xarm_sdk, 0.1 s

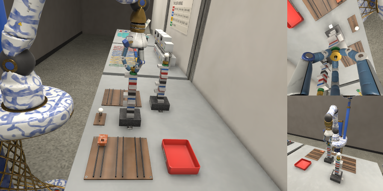R 488 66 268, 0 0 -100, -52 85 0, 23, tips 0 -18 146, 18 10 146, -17 10 147. Base. Camera 441 -706 513, 12 89 -43, 99 -8 10
arm.set_servo_cartesian([488.2, 65.8, 267.6, 179.7, -0.1, -148.5])
arm.set_gripper_position(137)
arm.move_thumb(0.0, -18.1, 146.0)
arm.move_index(17.8, 10.3, 146.3)
arm.move_middle(-17.1, 10.0, 146.6)
base.move(0.0, 0.0, 0.0)

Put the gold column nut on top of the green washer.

arm.set_servo_cartesian([487.7, 65.0, 266.4, 180.0, -0.3, -179.5])
arm.set_gripper_position(48)
arm.move_thumb(0.0, -3.4, 139.0)
arm.move_index(-4.0, 0.9, 134.4)
arm.move_middle(4.3, -2.7, 134.2)
base.move(0.2, 0.0, 0.0)
